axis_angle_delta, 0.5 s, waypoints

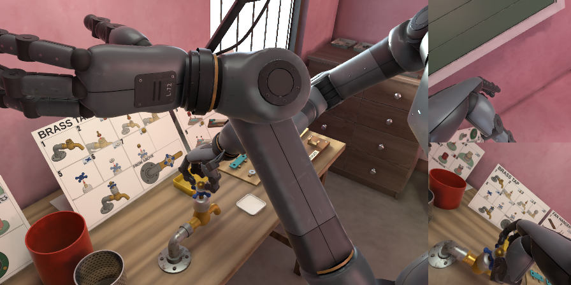R 549 -80 172, 0 0 -100, 85 -53 0, 13, tips 17 26 108, 26 67 109, 6 44 73, -13 40 64. L 622 247 624, 93 -33 17, -33 -94 -2, 96, tips 17 13 122, 29 -106 123, 6 -107 125, -18 -107 121. Base. Camera 407 545 721, 14 -82 -55, -98 -18 0

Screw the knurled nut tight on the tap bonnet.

right position: 0.1 0.3 0.0; rotation: 0.00 0.00 1.00 63.2; gripper: 1.4; thumb: 0.0 -0.1 -0.1; index: 0.0 0.0 0.0; middle: 0.0 0.0 0.1; ring: 0.0 0.0 0.2
left position: -0.1 -0.1 0.1; rotation: 0.86 -0.51 0.00 0.1
base: 0.0 0.0 0.0
